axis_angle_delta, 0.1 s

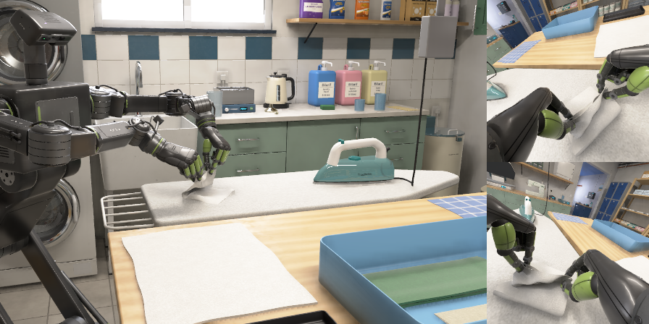R 496 136 67, 16 42 -89, 97 10 22, 0, tips 16 41 123, 17 56 124, 6 45 62, -10 43 56, -22 42 51. L 486 240 67, -8 -30 -95, -99 10 5, 0, tips 14 -38 125, 17 -52 126, 6 -45 63, -10 -43 56, -22 -42 51. Camera 1248 -1046 462, -44 87 -24, 89 45 1

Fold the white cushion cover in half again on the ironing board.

right position: 1.9 0.1 -0.7; rotation: -0.03 0.98 -0.17 2.6; thumb: 0.1 1.6 -0.7; index: 0.2 -1.6 -0.7; middle: 0.0 0.0 0.0; ring: 0.0 0.0 0.0; little: 0.0 0.0 0.0
left position: 1.9 0.1 -0.7; rotation: 0.21 0.62 0.75 1.4; gripper: 0.0; thumb: 0.2 -1.1 -0.4; index: 0.2 1.2 -0.4; middle: 0.0 0.0 0.1; ring: 0.0 0.0 0.0; little: 0.0 0.0 0.0
